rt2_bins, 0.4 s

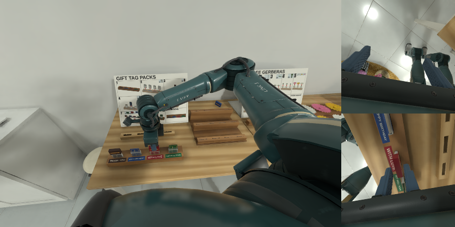R 378 -105 106, 0 0 -100, 92 -39 0, 24. L 352 378 213, 0 0 -100, 0 -100 0, 110. Base. Head -28 42. Camera 103 -39 535, 65 -35 -67, -47 -88 0

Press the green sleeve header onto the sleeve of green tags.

0 128 128 134 128 128 128 200 128 128 128 128 128 128 0 128 128 128 128 128
